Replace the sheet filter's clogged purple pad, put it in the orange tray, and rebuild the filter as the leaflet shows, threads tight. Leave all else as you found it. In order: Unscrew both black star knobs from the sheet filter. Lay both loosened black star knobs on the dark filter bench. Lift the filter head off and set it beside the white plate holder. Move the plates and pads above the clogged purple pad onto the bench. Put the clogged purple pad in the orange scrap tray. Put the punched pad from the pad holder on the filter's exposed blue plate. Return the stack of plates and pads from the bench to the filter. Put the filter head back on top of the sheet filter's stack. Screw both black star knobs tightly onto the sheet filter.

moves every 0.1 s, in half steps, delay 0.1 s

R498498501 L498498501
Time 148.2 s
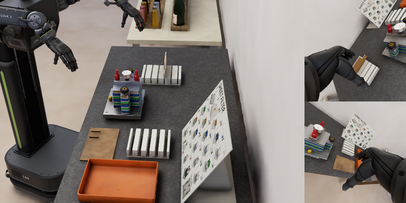C533 R408687610500600500589500455081t513490603i518589604m503589605r489590602l476588586e312633622 L470691709500600500411500545081t513510603i518411604m503410605r489410602l476412586e442659794

R498494501 L498494501
R499484503e504486500 L498484501e501486497
R497470504e504470500 L499470503e500472500
R497454504e503454501 L497454504e500456500
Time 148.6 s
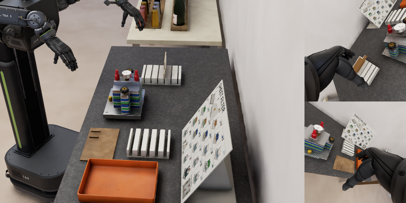C533 R408686610500600500589500455081t513490603i518589604m503589605r489590602l476588586e312633622 L470689708500600500411500545081t513510603i518411604m503410605r489410602l476412586e442659794

R496440502e503448501 L497442504e499448498
R498438501e503446501 L496438502e501446497
R498438501e503446501 L498438501e500446496
R499446503e504448500 L498444501e501448497
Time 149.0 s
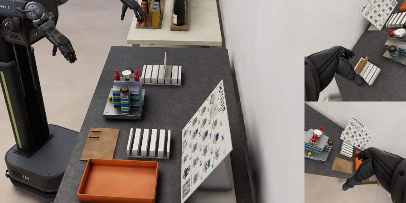C533 R408676610500600500589500455081t513490603i518589604m503589605r489590602l476588586e311625622 L470680709500600500411500545081t513510603i518411604m503410605r489410602l476412586e442650794

R499446503e504448500 L499448503e501450497
R499448503e504448498 L499448503e502450499
R498444501e504446498 L499444503e502448499
R496444502e502444499 L498442501e501444497
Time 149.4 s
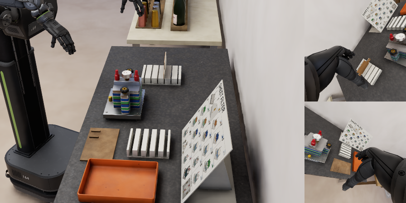C533 R408667610500600500589500455081t513490603i518589604m503589605r489590602l476588586e311616622 L470671709500600500411500545081t513510603i518411604m503410605r489410602l476412586e442642794

R496444502e503444501 L498444501e501444497
R497446504e504446500 L498448501e501446497
R499446503e504446500 L497448504e500448500
R499450503e504448500 L497452504e502450499
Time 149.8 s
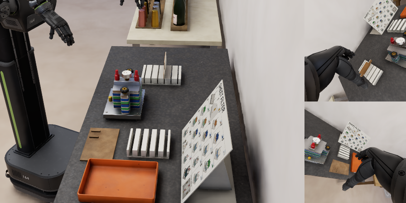C533 R408658610500600500589500455081t513490603i518589604m503589605r489590602l476588586e311607622 L470662708500600500411500545081t513510603i518411604m503410605r489410602l476412586e442632794

R498460501e505450497 L499460503e503454501
L498476501
hold
hold
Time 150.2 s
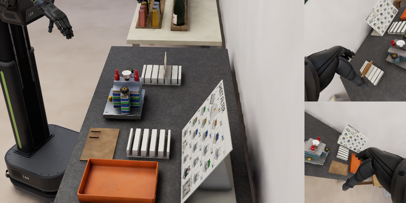C533 R408652610500600500589500455081t513490603i518589604m503589605r489590602l476588586e312598622 L470656709500600500411500545081t513510603i518411604m503410605r489410602l476412586e442624794

hold
hold
R497496504
B502496503
B507489509
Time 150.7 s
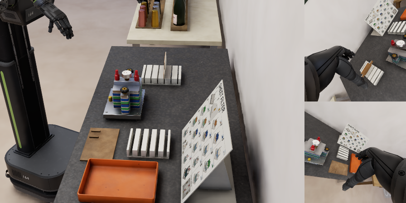C533 R408652610500600500589500455081t513490603i518589604m503589605r489590602l476588586e312598622 L470656709500600500411500545081t513510603i518411604m503410605r489410602l476412586e442624794

B514480516
B520471522
B526463529
B531456534
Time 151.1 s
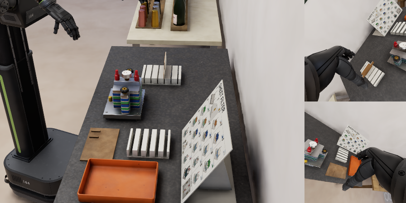C533 R416652604500600500592500460081t513490603i518589604m503589605r489590602l476588586e318598611 L473656705500600500408500540081t513510603i518411604m503410605r489410602l476412586e441624789

B535451538
B537448541
B539446544
B540445544
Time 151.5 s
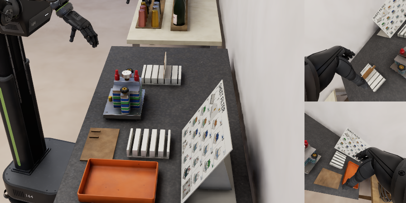C533 R435652588500600500596500471081t513490603i518589604m503589605r489590602l476588586e336598586 L480656695500600500404500529081t513510603i518411604m503410605r489410602l476412586e438624777

B539446543
B537449541
B534453537
B529458533
